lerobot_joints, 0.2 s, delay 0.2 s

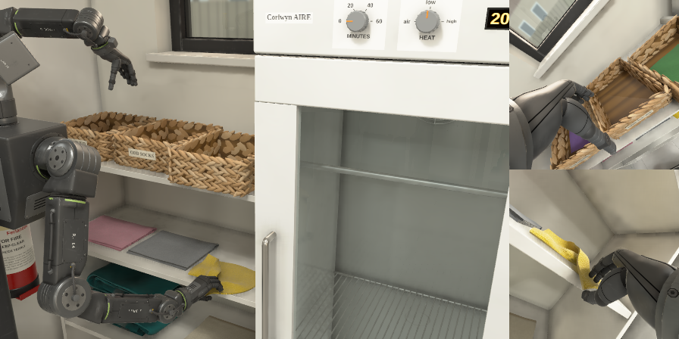R joints -28 8 15 89 7 21 8, 383 -376 863, 72 -18 -67, 65 -16 74, 24, tips 13 21 105, 18 58 105, 4 57 105, -11 55 102, -23 58 92. L joints 161 5 -113 89 -54 75 -108, 406 -66 1473, 0 0 -100, -100 0 0, 81, tips 13 10 103, 18 -89 104, 3 -90 105, -11 -90 102, -24 -88 86. Torso joints 885. Camera -674 -1108 1685, 83 46 -32, 48 -88 -1
{"right_j1.pos": -27.7, "right_j2.pos": 7.8, "right_j3.pos": 15.3, "right_j4.pos": 88.6, "right_j5.pos": 6.9, "right_j6.pos": 21.2, "right_j7.pos": 7.8, "right_grip.pos": 30, "right_thumb_x.pos": 12.7, "right_thumb_y.pos": 20.6, "right_thumb_z.pos": 104.6, "right_index_x.pos": 17.8, "right_index_y.pos": 58.0, "right_index_z.pos": 105.2, "right_middle_x.pos": 3.7, "right_middle_y.pos": 56.8, "right_middle_z.pos": 105.5, "right_ring_x.pos": -10.8, "right_ring_y.pos": 55.3, "right_ring_z.pos": 102.4, "right_little_x.pos": -23.2, "right_little_y.pos": 58.4, "right_little_z.pos": 92.0, "left_j1.pos": 160.9, "left_j2.pos": 5.1, "left_j3.pos": -113.0, "left_j4.pos": 88.8, "left_j5.pos": -54.3, "left_j6.pos": 74.6, "left_j7.pos": -108.4, "left_grip.pos": 100, "left_thumb_x.pos": 12.6, "left_thumb_y.pos": 10.3, "left_thumb_z.pos": 103.3, "left_index_x.pos": 17.7, "left_index_y.pos": -89.0, "left_index_z.pos": 104.3, "left_middle_x.pos": 3.3, "left_middle_y.pos": -89.5, "left_middle_z.pos": 105.3, "left_ring_x.pos": -10.5, "left_ring_y.pos": -90.1, "left_ring_z.pos": 102.1, "left_little_x.pos": -23.7, "left_little_y.pos": -87.9, "left_little_z.pos": 85.7, "t1.pos": 884.7}

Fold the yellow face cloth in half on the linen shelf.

{"right_j1.pos": -27.8, "right_j2.pos": 7.9, "right_j3.pos": 15.5, "right_j4.pos": 89.7, "right_j5.pos": 7.0, "right_j6.pos": 20.2, "right_j7.pos": 7.9, "right_grip.pos": 12, "right_thumb_x.pos": 12.7, "right_thumb_y.pos": 28.3, "right_thumb_z.pos": 104.6, "right_index_x.pos": 17.8, "right_index_y.pos": 50.0, "right_index_z.pos": 105.3, "right_middle_x.pos": 3.7, "right_middle_y.pos": 49.2, "right_middle_z.pos": 105.5, "right_ring_x.pos": -10.9, "right_ring_y.pos": 49.3, "right_ring_z.pos": 102.4, "right_little_x.pos": -23.3, "right_little_y.pos": 51.4, "right_little_z.pos": 92.0, "left_j1.pos": 160.9, "left_j2.pos": 5.2, "left_j3.pos": -113.0, "left_j4.pos": 88.8, "left_j5.pos": -54.3, "left_j6.pos": 74.6, "left_j7.pos": -108.4, "left_grip.pos": 100, "left_thumb_x.pos": 12.6, "left_thumb_y.pos": 10.3, "left_thumb_z.pos": 103.3, "left_index_x.pos": 17.7, "left_index_y.pos": -89.0, "left_index_z.pos": 104.3, "left_middle_x.pos": 3.3, "left_middle_y.pos": -89.5, "left_middle_z.pos": 105.3, "left_ring_x.pos": -10.5, "left_ring_y.pos": -90.1, "left_ring_z.pos": 102.1, "left_little_x.pos": -23.7, "left_little_y.pos": -87.9, "left_little_z.pos": 85.7, "t1.pos": 884.7}
